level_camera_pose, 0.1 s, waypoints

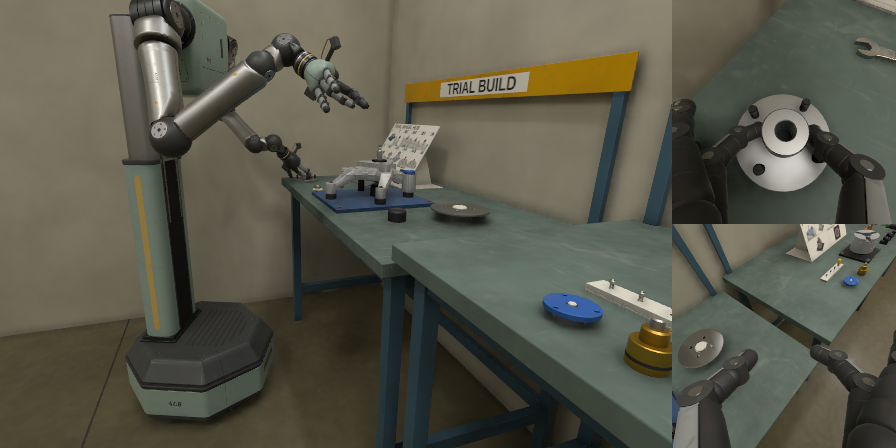R 46 -25 932, 74 54 -40, -48 1 -88, 54, tips 0 -37 145, 23 102 129, 0 35 146, -23 102 130. L -143 280 1804, 55 67 50, 68 -1 -73, 39, tips 0 30 145, 23 -90 139, 0 -27 146, -23 -92 137. Base. Camera 1088, 0 28 96, 100 -1 0
R512494483574554460452501412054t500500500i500500500m500500500r500500500 L464570701555567550568499427039t500500500i500500500m500500500r500500500 B500500500

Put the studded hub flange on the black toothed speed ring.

R511493483574555460452500412054i500499501r500500501 L464568701556567550567499426025t500468487i500504503m500544477r500505502
